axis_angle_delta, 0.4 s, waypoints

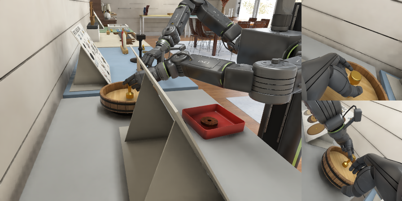R 550 -90 108, 27 21 -94, 74 58 34, 40, tips 13 13 105, 18 65 105, 4 65 105, -10 65 102, -23 68 92. L 653 0 106, 50 -71 -50, -82 -58 0, 28, tips 13 -11 105, 13 -68 105, 5 -36 62, -8 -34 55, -18 -33 50. Base. Camera 758 753 366, -22 -89 -41, -97 23 1

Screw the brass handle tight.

right position: 0.0 0.0 0.0; gripper: 4.0; thumb: 0.0 0.0 0.0; index: 0.0 0.0 -0.1; middle: 0.0 0.0 0.0; ring: 0.0 0.0 0.0; little: 0.0 0.0 0.0
left position: -0.1 -0.2 0.0; rotation: -0.02 -0.04 1.00 11.2; gripper: 2.8; thumb: -0.1 0.0 0.0; index: 0.0 0.0 0.0; middle: 0.0 0.0 -0.1; ring: 0.0 -0.1 -0.1; little: 0.0 0.0 -0.1
base: 0.0 0.0 0.0
